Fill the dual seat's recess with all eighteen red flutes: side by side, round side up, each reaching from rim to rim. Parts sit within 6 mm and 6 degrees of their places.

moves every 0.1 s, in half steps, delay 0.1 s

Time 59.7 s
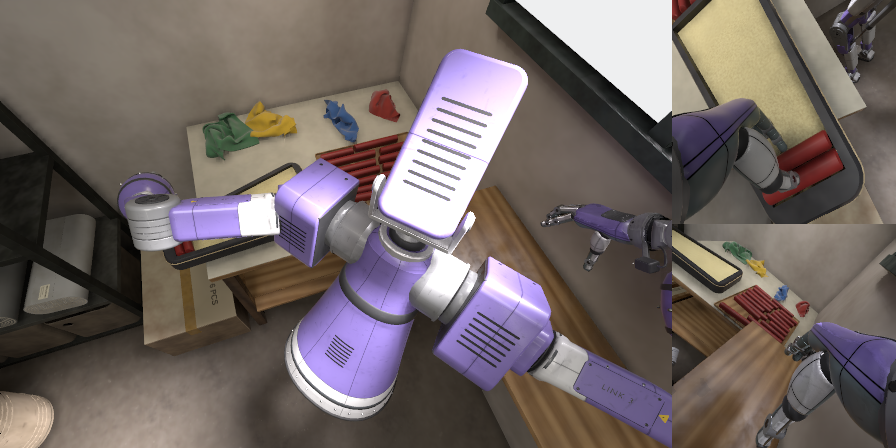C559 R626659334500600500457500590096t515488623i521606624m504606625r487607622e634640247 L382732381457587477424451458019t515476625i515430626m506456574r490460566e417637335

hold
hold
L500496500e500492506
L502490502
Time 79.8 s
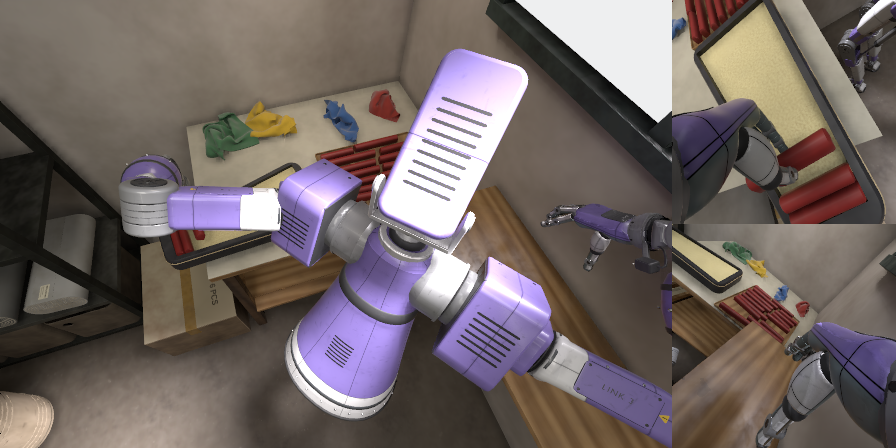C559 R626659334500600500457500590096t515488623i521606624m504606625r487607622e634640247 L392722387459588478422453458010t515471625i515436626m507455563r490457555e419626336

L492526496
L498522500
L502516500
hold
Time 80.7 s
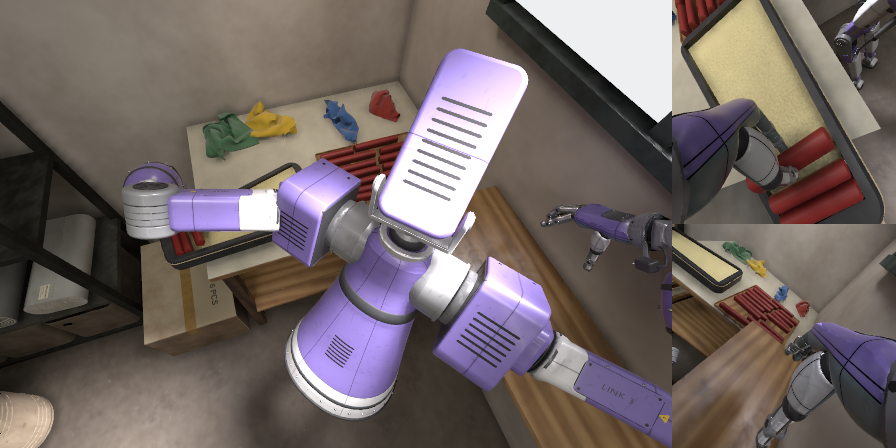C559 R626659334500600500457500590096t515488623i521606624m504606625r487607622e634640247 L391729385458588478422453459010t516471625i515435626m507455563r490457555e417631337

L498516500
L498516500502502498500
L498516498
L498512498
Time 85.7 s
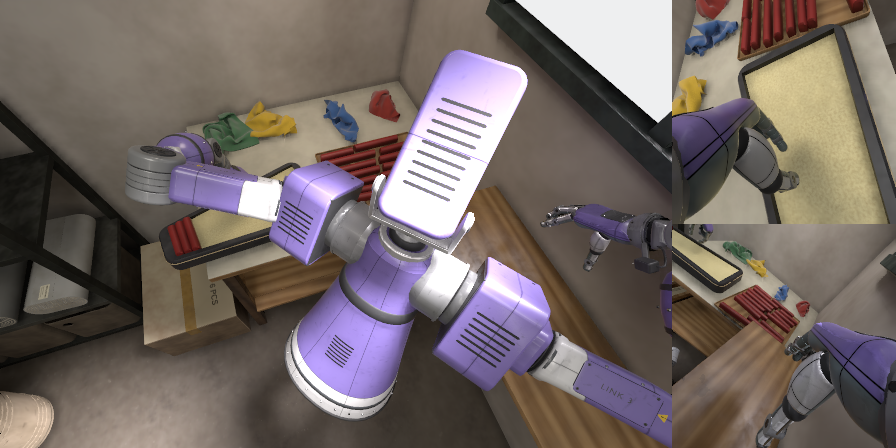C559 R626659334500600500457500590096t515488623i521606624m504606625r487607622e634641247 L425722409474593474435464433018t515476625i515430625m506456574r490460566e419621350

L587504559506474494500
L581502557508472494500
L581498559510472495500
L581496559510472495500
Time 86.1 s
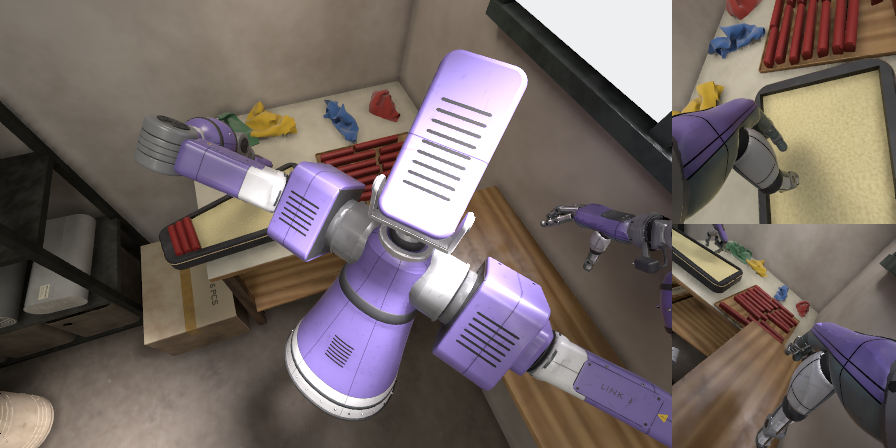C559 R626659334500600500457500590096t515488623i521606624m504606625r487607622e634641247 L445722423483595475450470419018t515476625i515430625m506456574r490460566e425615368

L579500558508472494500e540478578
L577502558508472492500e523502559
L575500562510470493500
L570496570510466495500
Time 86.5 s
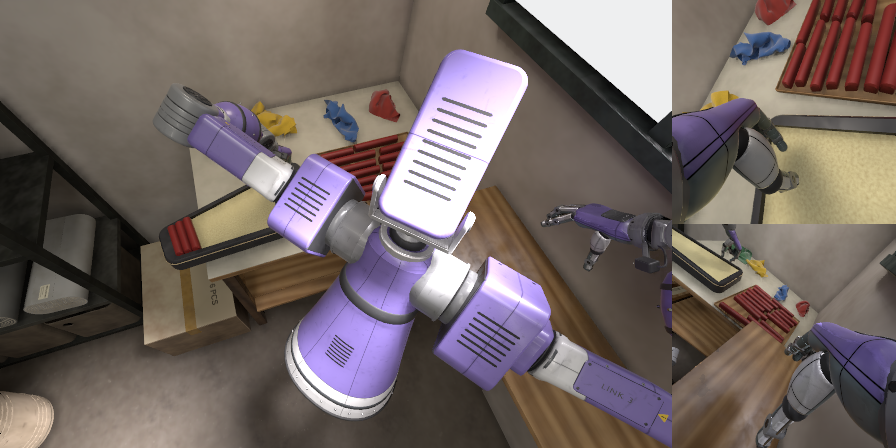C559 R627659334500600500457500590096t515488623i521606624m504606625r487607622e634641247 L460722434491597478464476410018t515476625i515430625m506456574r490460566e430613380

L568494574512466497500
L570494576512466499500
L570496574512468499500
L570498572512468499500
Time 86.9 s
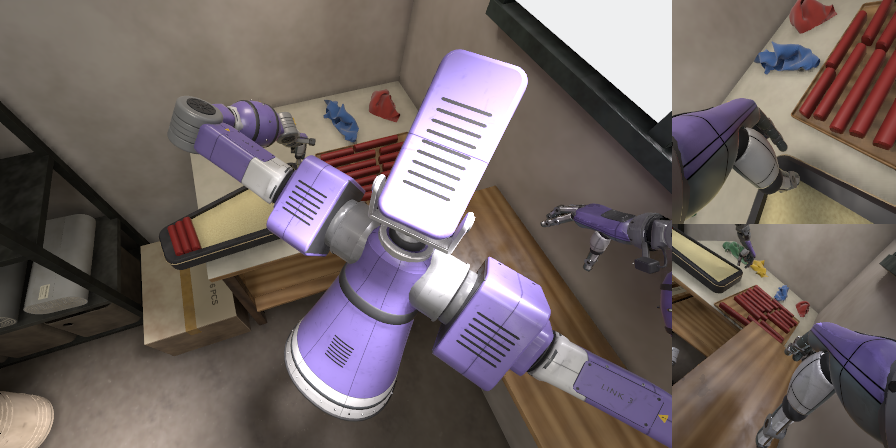C559 R626659334500600500457500590096t515488623i521606624m504606625r487607622e634641247 L474721449498599484486483402018t515476625i515430625m506456574r490460566e428625387

L572498572512466501500
L572496572512468501500
L572500570512468501500
L572504570512468501500
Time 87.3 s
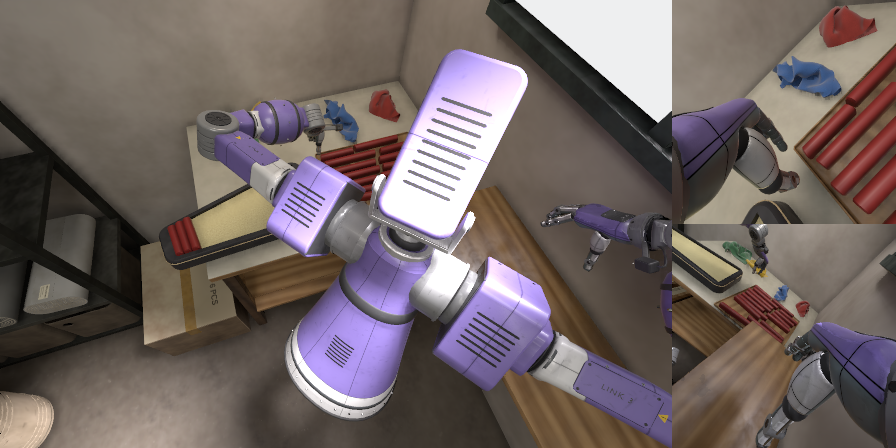C559 R626659334500600500457500590096t515488623i521606624m504606625r487607622e634641247 L489721465501600492509492401018t515476625i515430625m506456574r490460566e432644399

L565510560512470503500
L557514549510474503500e568574544
L538526532506484502500
L519538517
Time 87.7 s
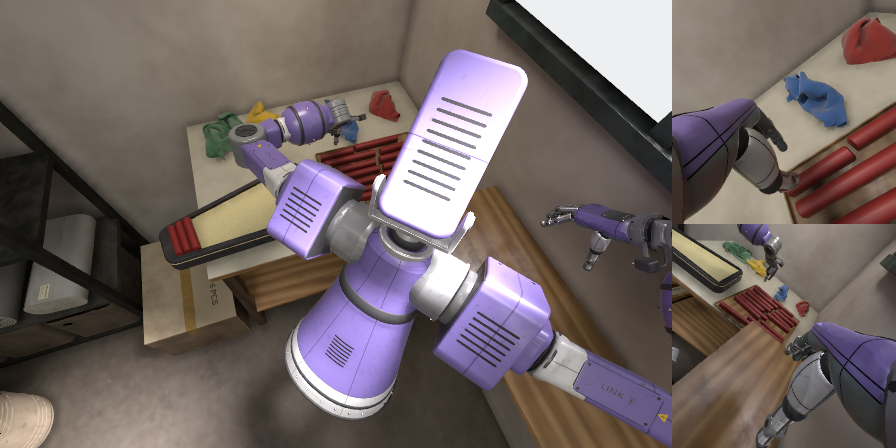C559 R626659334500600500457500590096t515488623i521606624m504606625r487607622e634641247 L502723477501600498529498404018t515476625i515430625m506456574r490460566e445664409

L508550506
L502554502
L498550500
L498540500
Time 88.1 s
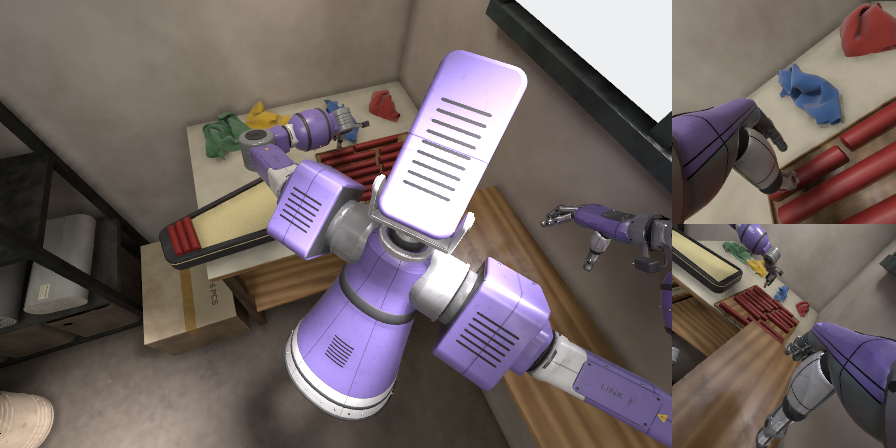C559 R626659334500600500457500590096t515488623i521606624m504606625r487607622e634641247 L504733478500600499530499405018t515476625i515430625m506456574r490460566e450670411

L498530498
L500522498
L500512500
hold
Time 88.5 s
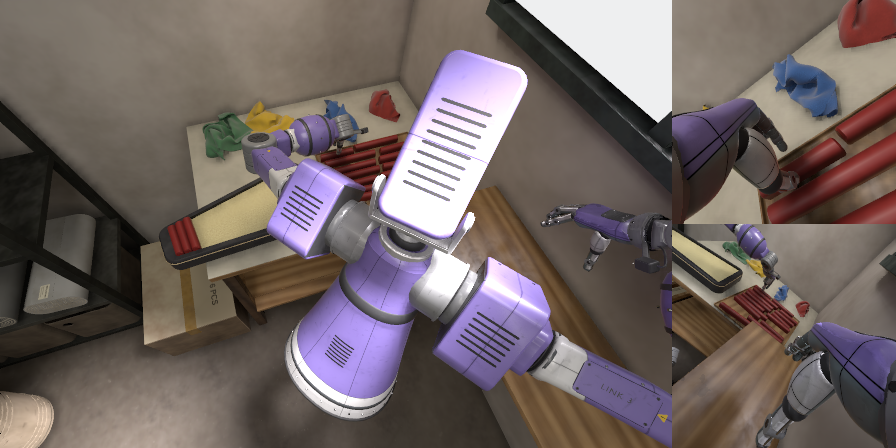C559 R626659334500600500457500590096t515488623i521606624m504606625r487607622e634641247 L503739478500600499530499405018t515476625i515430625m506456574r490460566e451672410

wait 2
L502502500t501498499
L502506502t501493499i500504500m500500499r500500499
L502514502502498500500t500499500i499501500m501500500r499500500
L502518500t500499500i500501500r500500499
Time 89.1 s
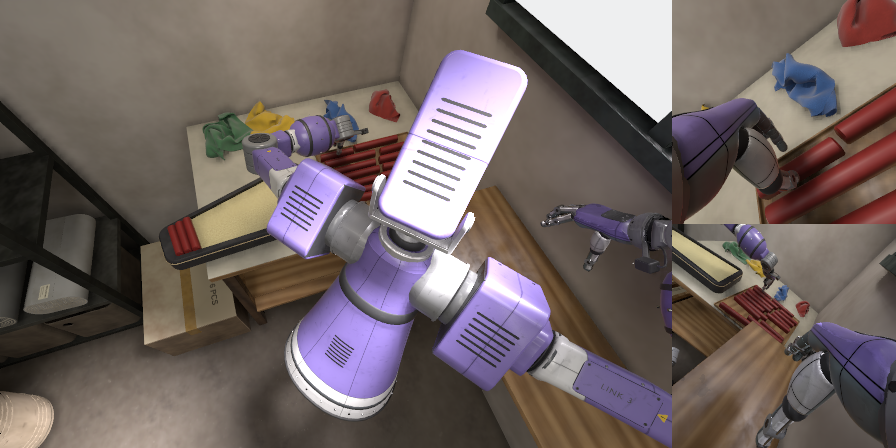C559 R626659334500600500457500590096t515488623i521606624m504606625r487607622e634641247 L504739478501600499530499405015t515474624i516431625m506456574r490460566e451673411

L502516496t500503500m500500501r500500501
L502508494
L502504492
L501504490
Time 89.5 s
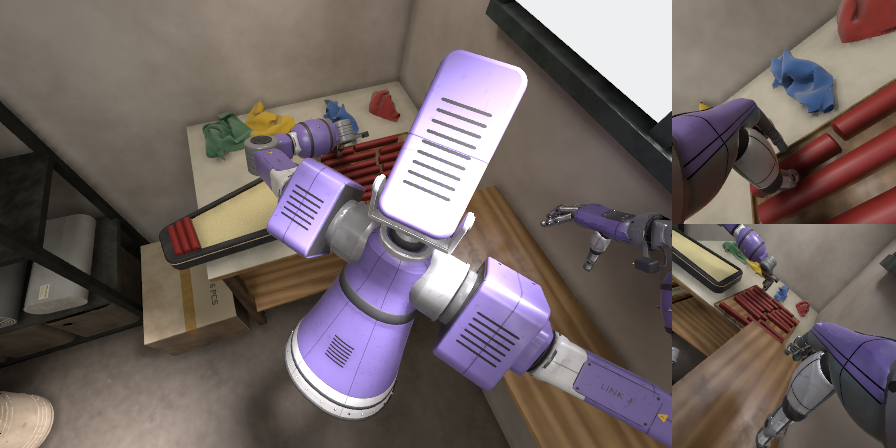C559 R626659334500600500457500590096t515488623i521606624m504606625r487607622e634641247 L504742478500600500530500405016t515475624i516431625m506457574r490460566e452674410

L500506496
L500506502
L502508504
L500508504
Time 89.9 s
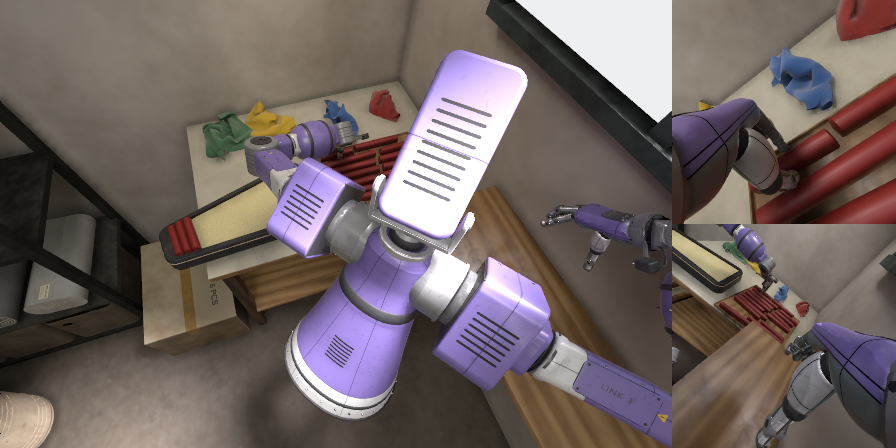C559 R626659334500600500457500590096t515488623i521606624m504606625r487607622e634641247 L504743477500600500531500405016t515475624i516431625m506457574r490460567e452675410

L500508504
L498506504
hold
hold
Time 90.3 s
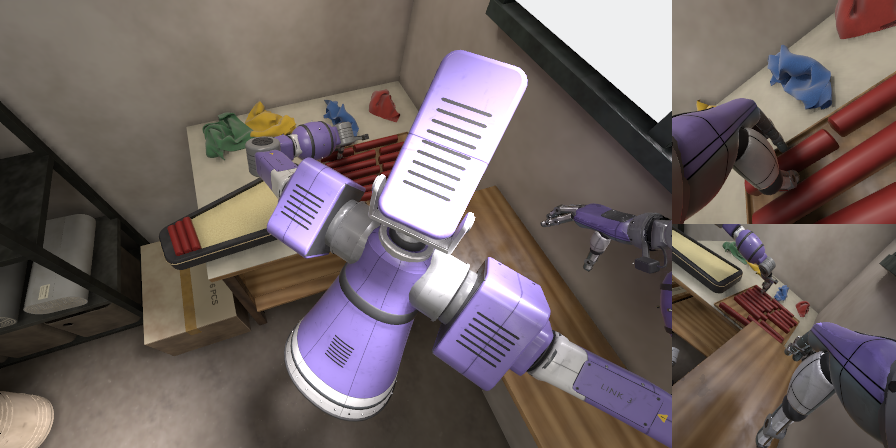C559 R626659334500600500457500590096t515488623i521606624m504606625r487607622e634641247 L504745478500600500530500405016t515475624i516431625m506457574r490460567e453676410

hold
Lt500496500i500504500
hold
hold
Lt500497500i500504500
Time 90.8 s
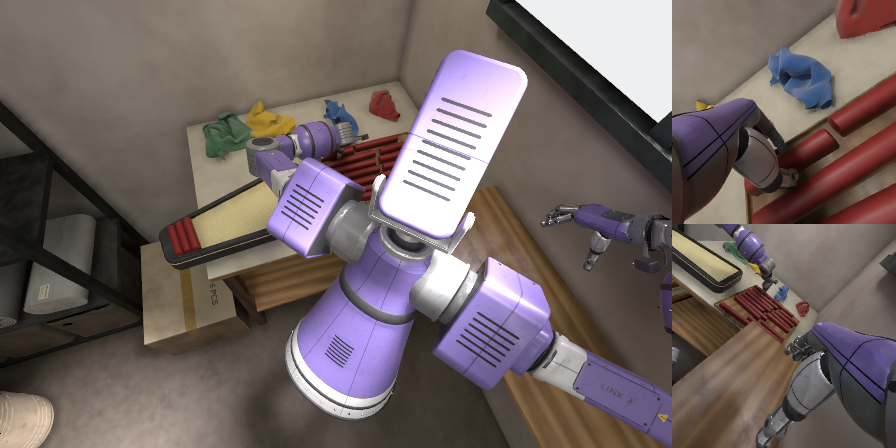C559 R626659334500600500457500590096t515488623i521606624m504606625r487607622e634641247 L504745478500600500530500405011t515472624i516435626m506457574r490460567e453676410

Lt500499500i500503500r500500499
Lt500494499i500507498m500500497r500500497
Lt500493498i501507497
Lt500491498i501509498m500500497r500500497
Li501508498m500500497r500500497
L500496500m500500497r500500497
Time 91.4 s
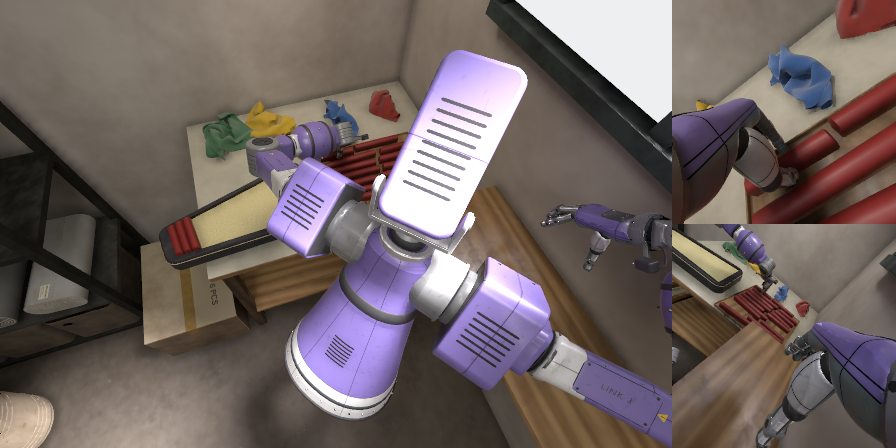C559 R626659334500600500457500590096t515488623i521606624m504606625r487607622e634641247 L504745478500600500530500405010t515471624i516436625m506456572r490460563e453676410

L500488500m500500497r500500497
L500478500t501491498m500500497r500499497
L500468498
L500460498m500500497r500499497
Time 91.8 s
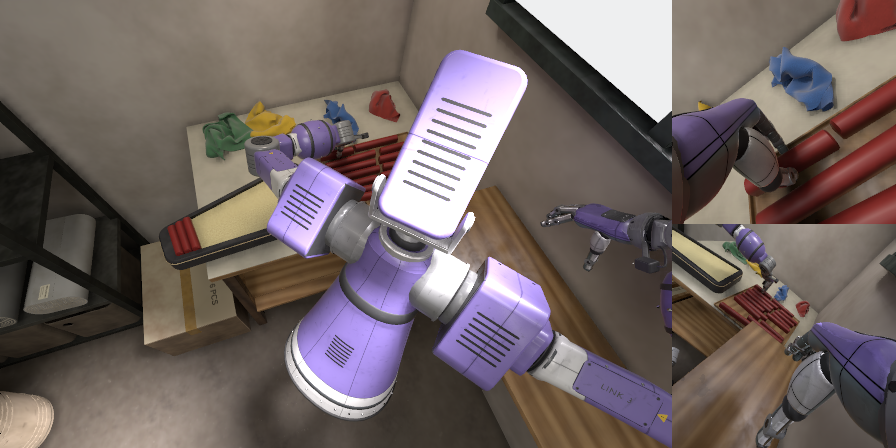C559 R626659334500600500457500590096t515488623i521606624m504606625r487607622e634641247 L504742478501600500530500405010t515471624i515436625m507456567r490459559e452674410

L502452500
L502446502m500500497r500499498
L502444504e496474506
L494446502
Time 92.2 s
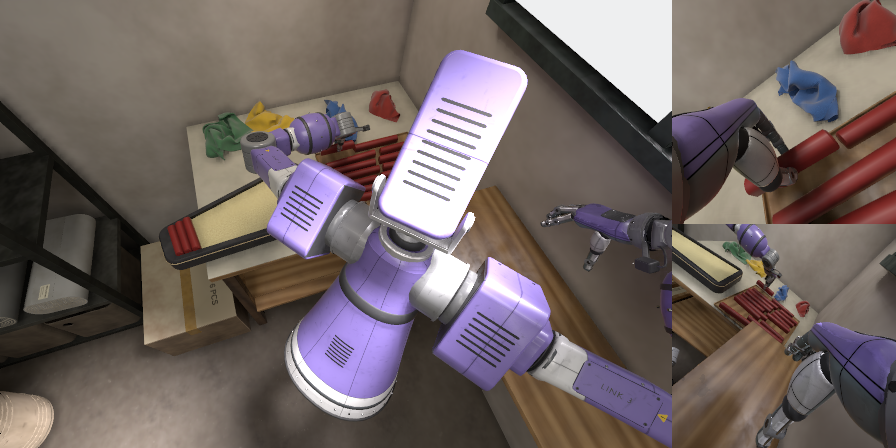C559 R626659334500600500457500590096t515488623i521606624m504606625r487607622e634641247 L504732478501600500531500405010t515471624i515436625m507456564r490458556e450670411

L482450497m500499499r500499499
L466462492500494502500
L447474489504482502500
L429486484506472504500
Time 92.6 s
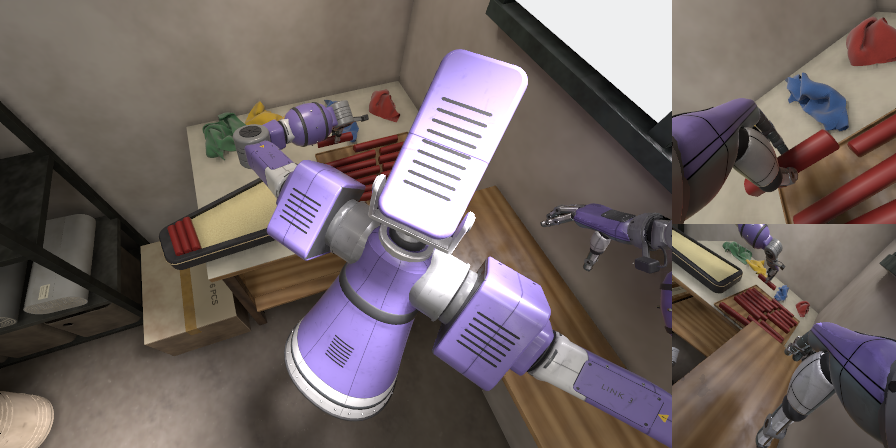C559 R626659334500600500457500590096t515488623i521606624m504606625r487607622e634641247 L500722477500600501533501406010t515471624i515436625m507455563r490457555e445663409

L419496479508468504500
L411500475508466504500
L407502471508466504500
L406500467508466506500
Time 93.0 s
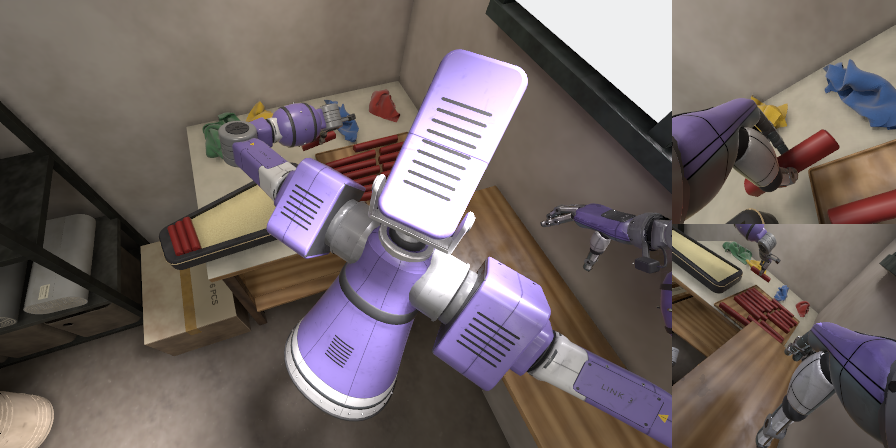C559 R626659334500600500457500590096t515488623i521606624m504606625r487607622e634641247 L485721473497600505551506414010t515471624i515436625m507455563r490457555e439658405

L408498465508466506500
L408494463506468506500
L410496459506468506500
L408498453506466508500
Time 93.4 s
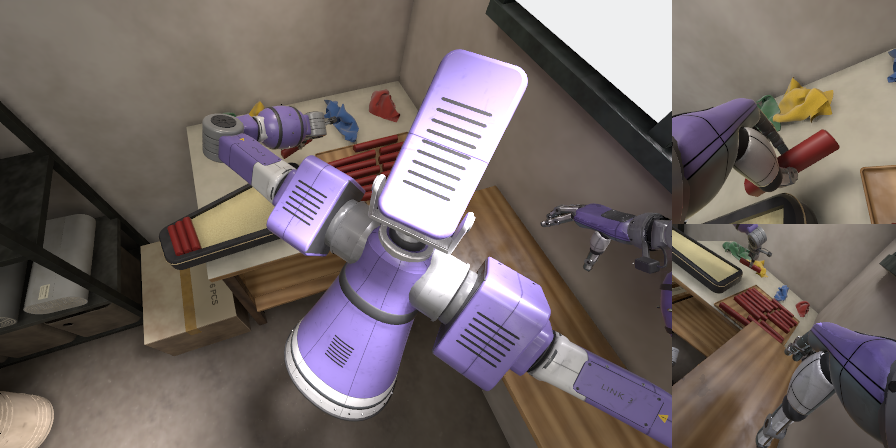C559 R626659334500600500457500590096t515488623i521606624m504606625r487607622e634641247 L463721465490599510572514432010t515471624i515436625m507455563r490457555e432644398

L411498449504466508500
L415500447504466508500
L417504447504466508500e489472479
L421504444503466510500
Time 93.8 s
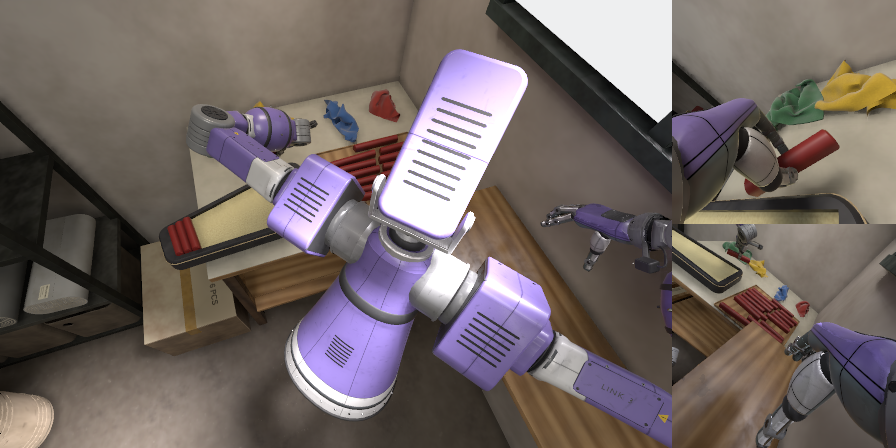C559 R626659334500600500457500590096t515488623i521606624m504606625r487607622e634641247 L446721456484598511584519449010t515471624i515436625m507455563r490457555e430636395

L425500438503466510500
L430500434501468510500
L430500430501466510500
L434502428502466508500
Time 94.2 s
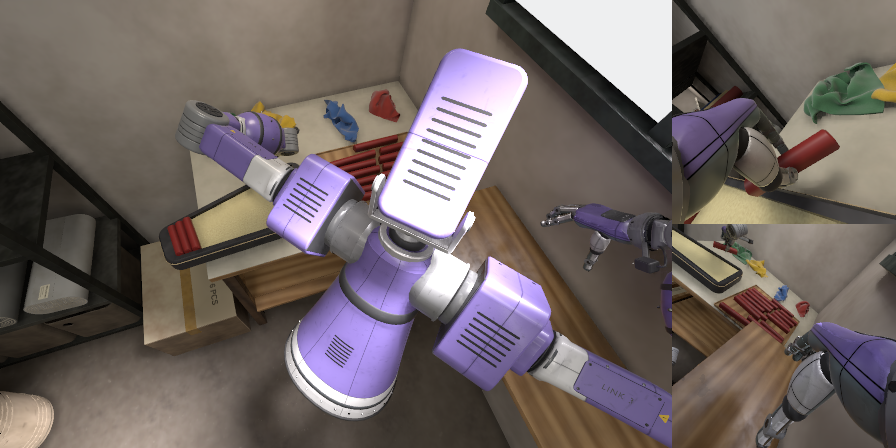C559 R626659334500600500457500590096t515488623i521606624m504606625r487607622e634640247 L428721442474596508592527473010t515471624i515436625m507455563r490457555e429629390

L440502429502466508500
L442498427499466510500
L444498427497468510500
L444498423497468510500
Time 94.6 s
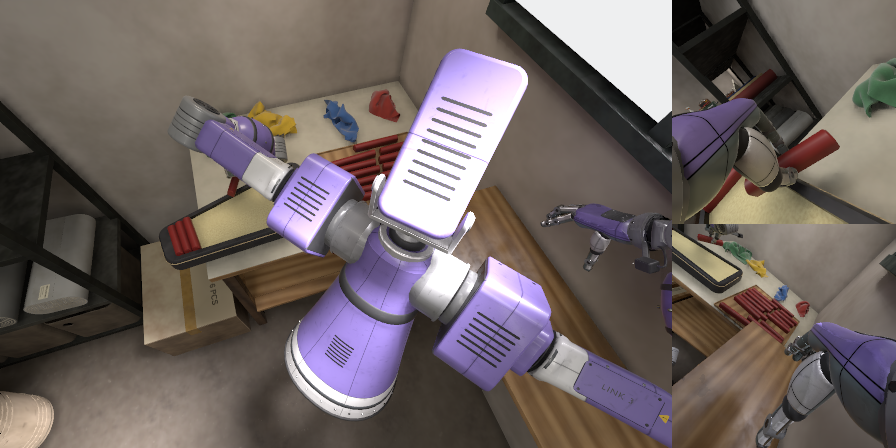C559 R626659334500600500457500590096t515488623i521606624m504606625r487607622e634640247 L417721428468595502594532494010t515471624i515436625m507455563r490457555e429626388

L446498419499466510500
L453500417499466510500
L457502415497466510500
L463502418495466510500
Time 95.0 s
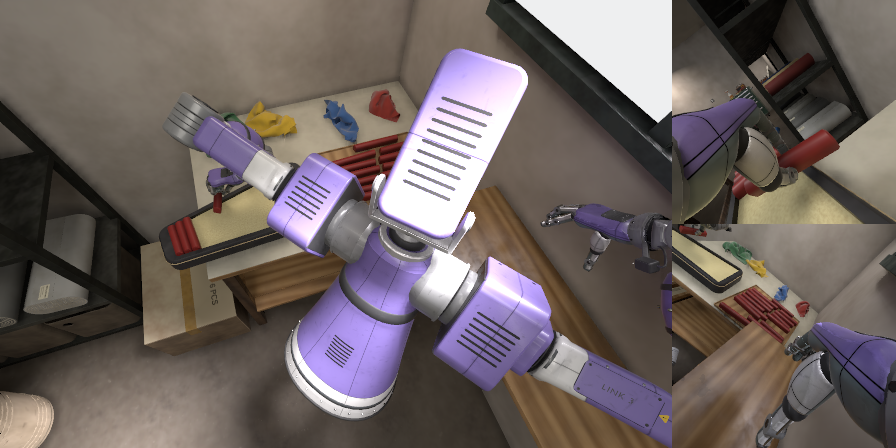C559 R626659334500600500457500590096t515488623i521606624m504606625r487607622e634640247 L404721409461592493590540518010t515471624i515436625m507455563r490457555e428622386

L466500422496466508500
L474504432496470508500e494506494
L479512445498474508500e487520487
L486520459498482504500e479530479
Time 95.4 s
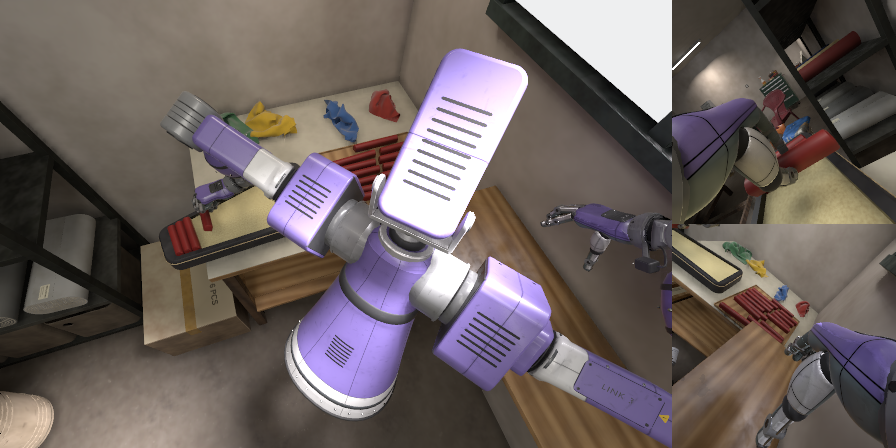C559 R626659334500600500457500590096t515488623i521606624m504606625r487607622e634640247 L398721395459589482582545535010t515471624i515436625m507455563r490457555e428622385

L493522476e479532477
L499522490e483528485
L500520498
L500514502e494518498
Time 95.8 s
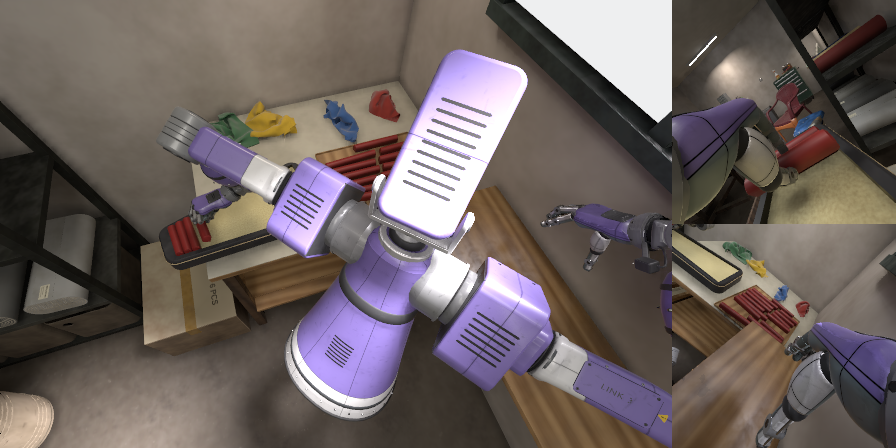C559 R626659334500600500457500590096t515488623i521606624m504606625r487607622e634641247 L397725388459589478578546541010t515471624i515436625m507455563r490457555e424628381

hold
hold
hold
hold
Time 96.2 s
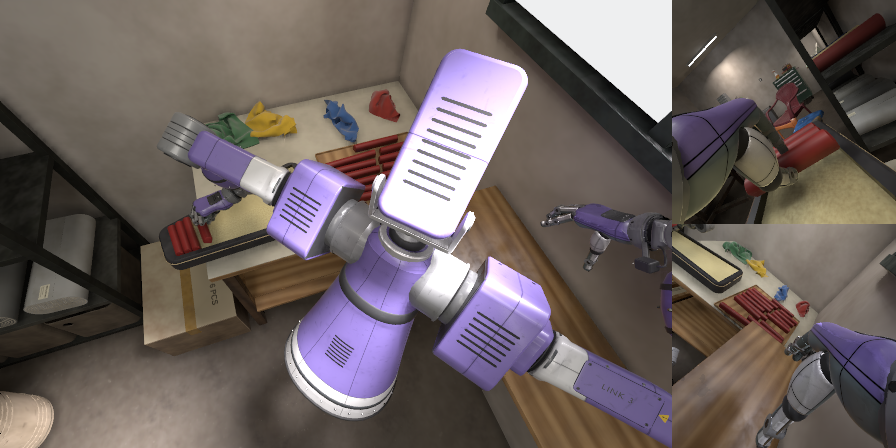C559 R626659334500600500457500590096t515488623i521606624m504606625r487607622e634640247 L397727389459589478579547541010t515471624i515436625m507455563r490457555e423630381

L502502500
L500506498e496508496
L498512498
L498516498502500500500e494518494
L498518498e493520490
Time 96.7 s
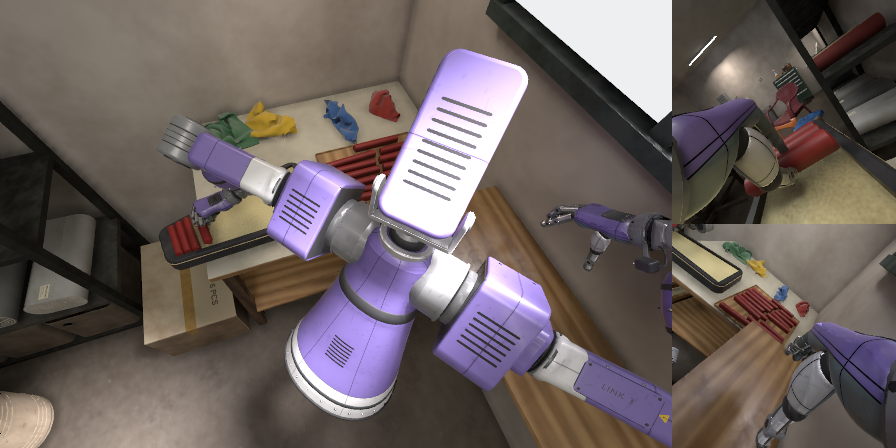C559 R626659334500600500457500590096t515488623i521606624m504606625r487607622e634640247 L397728388459589478579546541010t515471624i515436625m507455563r490457555e423632380

L500518498502502498500e491520489
Re498496498 L500514498
L500510498
hold
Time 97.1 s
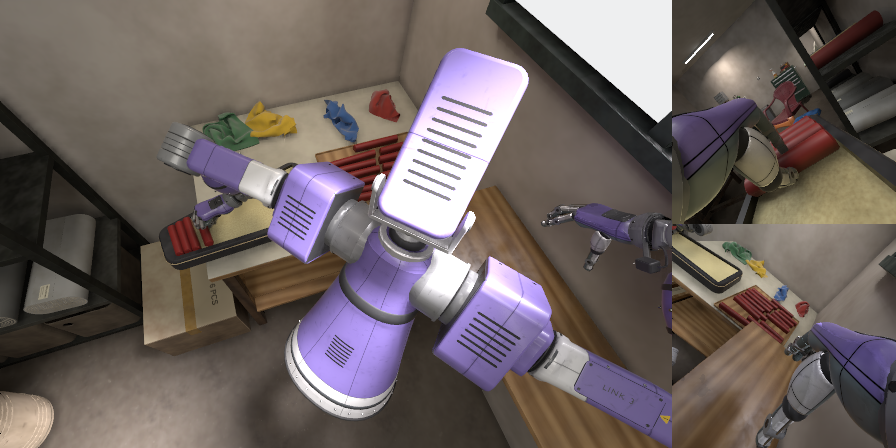C559 R626659334500600500457500590096t515488623i521606624m504606625r487607622e634641247 L396732388459589480579546541010t515471624i515436625m507455563r490457555e422636379

hold
hold
L498498500t500493499i501506499
Lt500498500i500502500
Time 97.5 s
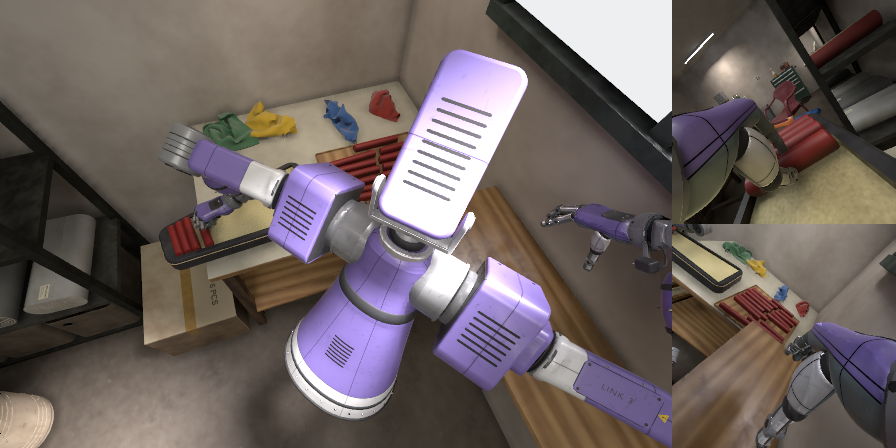C559 R626659334500600500457500590096t515488623i521606624m504606625r487607622e634640247 L396733388459589480579545541010t515471624i515436625m507455563r490457555e422636379

L500496500t500501500i500499500
L502494500t500502500
Lt500502500i500498500
Lt500502500i500498500e496504494
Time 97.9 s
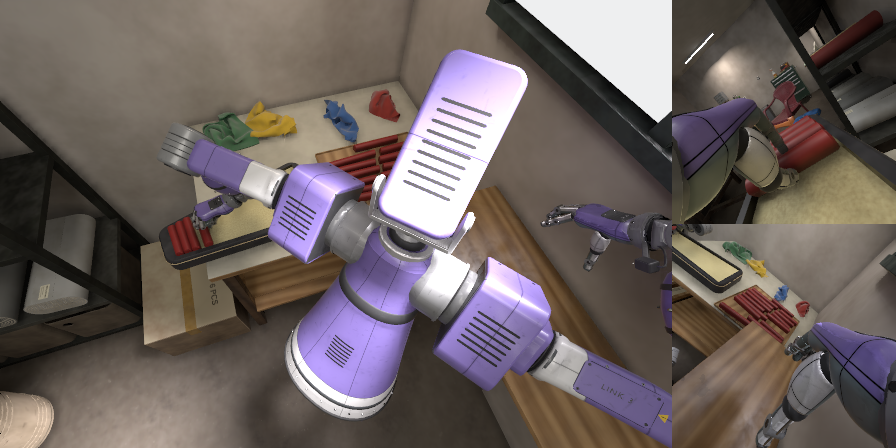C559 R626659334500600500457500590096t515488623i521606624m504606625r487607622e634640247 L396732388459589480579545541013t515473625i515435625m507455563r490457555e421635378

Lt500503500i500496500m500500502r500501503
Lm500501506r500501505
Lr500501505
Lm500500506r500501505
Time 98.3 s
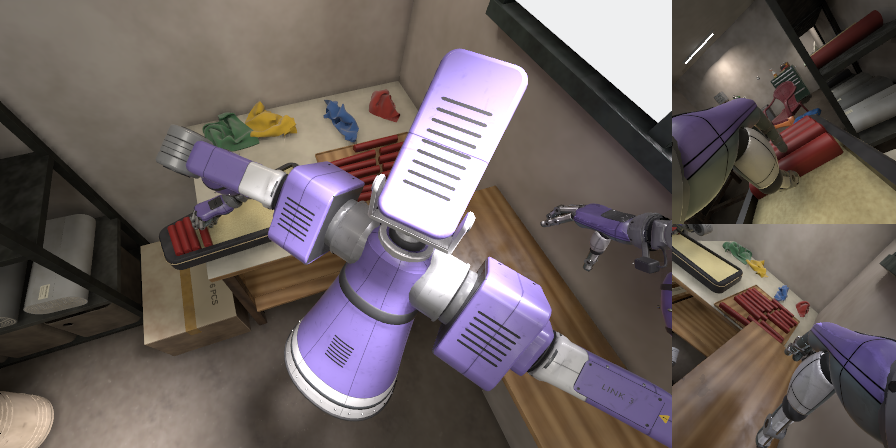C559 R626659334500600500457500590096t515488623i521606624m504606625r487607622e634640247 L396732388459589480579545541017t515476624i515431625m507456567r490458559e421636378

L498500500m500500506r500501505
L494500498r500501504
L492500496r500501503
L492500496
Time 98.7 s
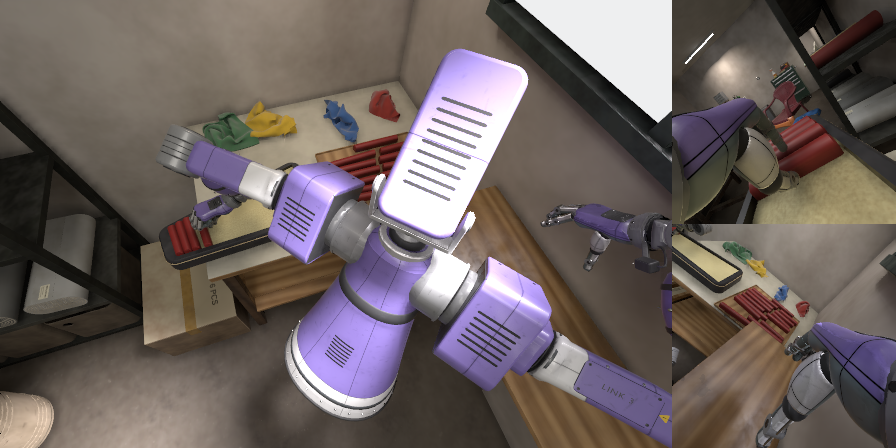C559 R626659334500600500457500590096t515488623i521606624m504606625r487607622e634640247 L395732387459589480579545541018t515476624i515430625m507456573r490459565e421635377

L490500495
L490500495
L488498495
L490498493
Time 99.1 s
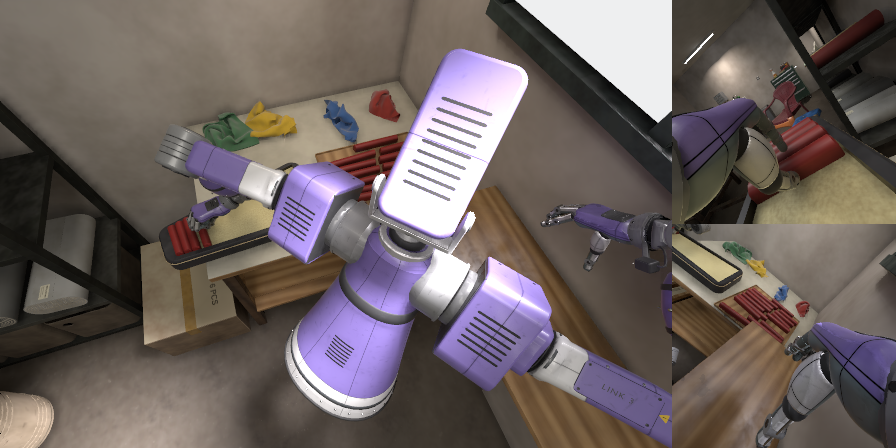C559 R626659334500600500457500590096t515488623i521606624m504606625r487607622e634640247 L394732387459589480579545541018t515476624i515430625m507456573r490460566e421635377

L492500494
L494500496
hold
hold
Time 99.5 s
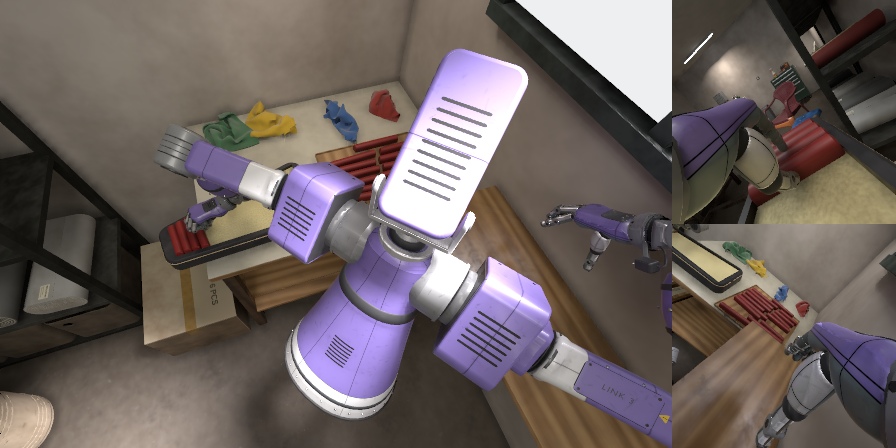C559 R626659334500600500457500590096t515488623i521606624m504606625r487607622e634640247 L392731386459589480579545541018t515476624i515430625m507456573r490460566e421634376

hold
L502498502
L504494502
L508484504
L510476509
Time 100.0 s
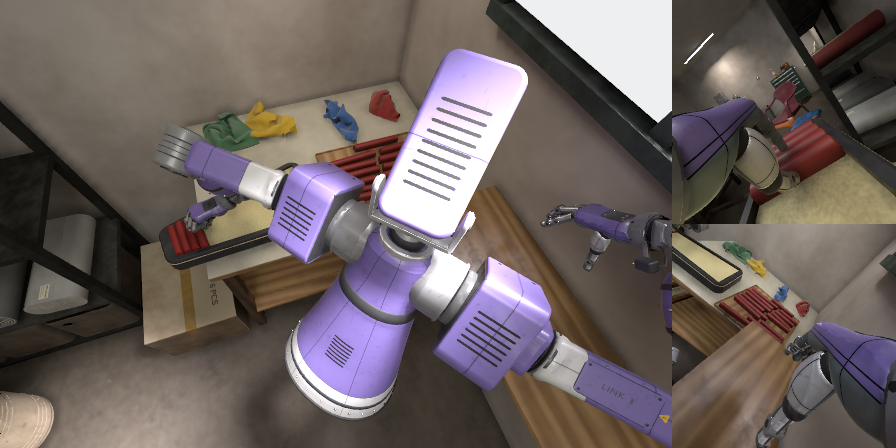C559 R626659334500600500457500590096t515488623i521606624m504606625r487607622e634640247 L393730386459589480579545541018t515476624i515430625m507456573r490460566e421633375

L513468517500502500500
L521468527500506498500
L533474550502516496500
L542486568502526494500
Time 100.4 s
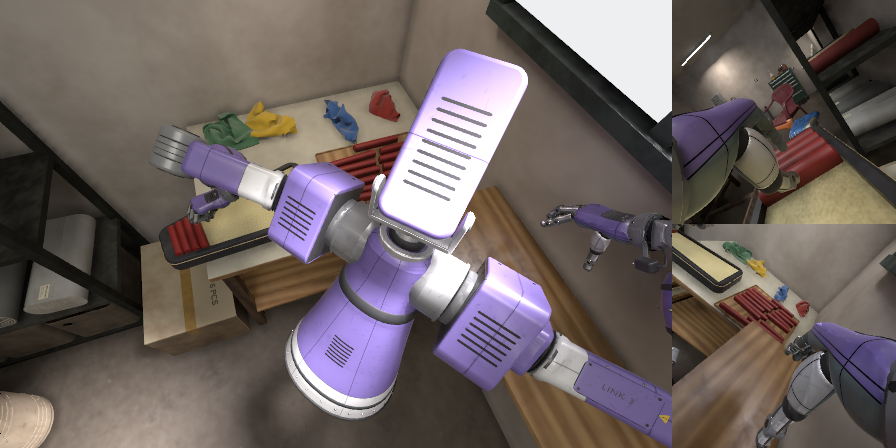C559 R626659334500600500457500590096t515488623i521606624m504606625r487607622e634640247 L397724392460590482582544537018t515476624i515430625m507456573r490460566e420630373

L552494581502532492500e503512516
L557498585502532492500m499500501
L559498589502532492500
L557496587502532492500
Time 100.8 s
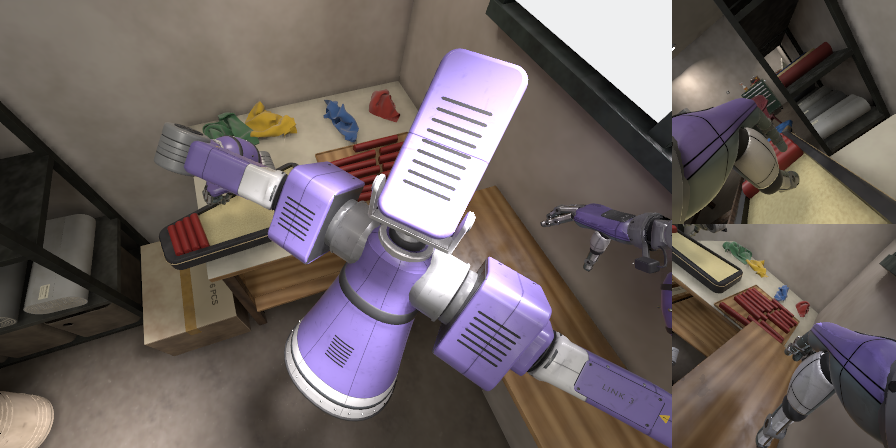C559 R626659334500600500457500590096t515488623i521606624m504606625r487607622e634640247 L407723408462592491590539521018t515476624i515430625m506457574r490460566e421632376

L563498586502532492500
L568502578502530492500
L574500576500530492500
L576498574500532492500
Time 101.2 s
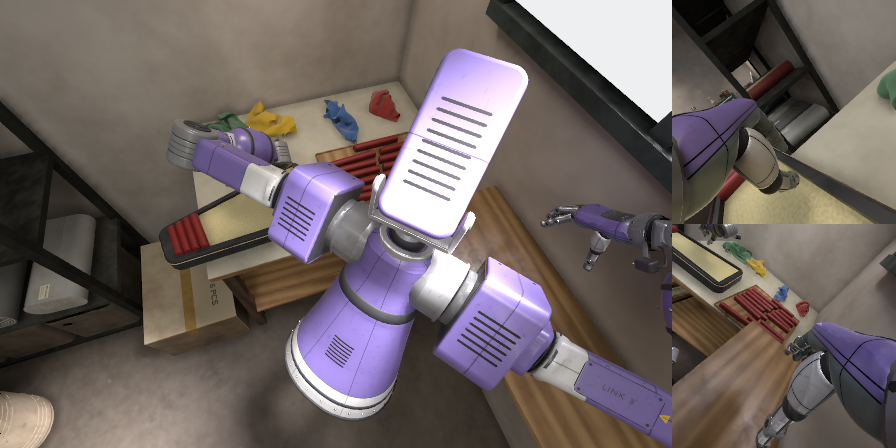C559 R626659334500600500457500590096t515488623i521606624m504606625r487607622e634640247 L421723425466594500594534500018t515476624i515430625m506457574r490460566e423636383

L578498570500530492500
L583500565500530492500
L585500563498530492500
L581500559498530494500
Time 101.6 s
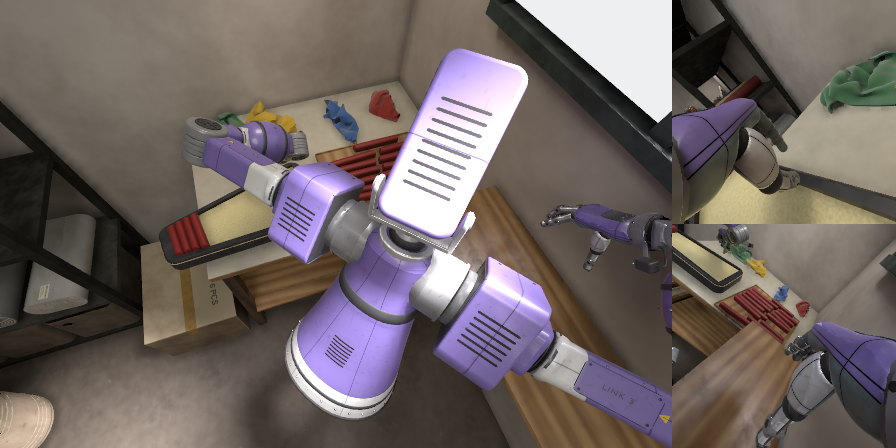C559 R626659334500600500457500590096t515488623i521606624m504606625r487607622e634640247 L438722440472596506594529480018t515476624i515430625m506457574r490460566e427642391

L583500557498530492500
L583500553498528492500
L589500549498528494500
L594498547498528494500
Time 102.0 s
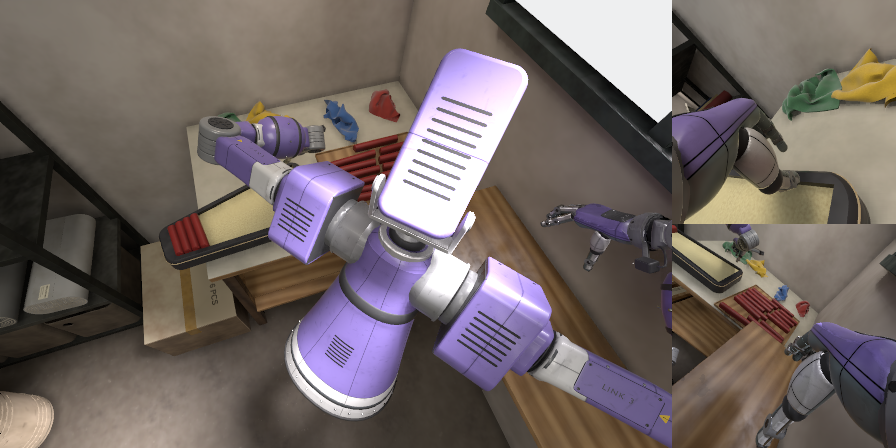C559 R626659334500600500457500590096t515488623i521606624m504606625r487607622e634640247 L455723452478597510589524460018t515476624i515430625m506457574r490460566e432648398

L598496546496528494500
L598496542496528494500
L600498538496528494500e544524539
L602498536496526494500
